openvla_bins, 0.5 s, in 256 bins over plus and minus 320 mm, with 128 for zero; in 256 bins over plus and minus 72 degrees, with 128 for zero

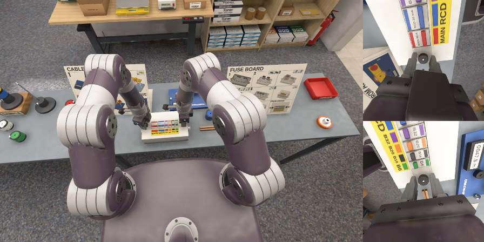R 11 2 925, 0 45 89, -6 -89 45, 34. L -196 17 915, 0 45 89, -25 86 -44, 34. Base. Camera 913, 0 -46 -89

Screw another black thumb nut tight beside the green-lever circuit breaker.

145 122 100 128 128 128 255 113 124 98 128 128 128 254 128 128 128
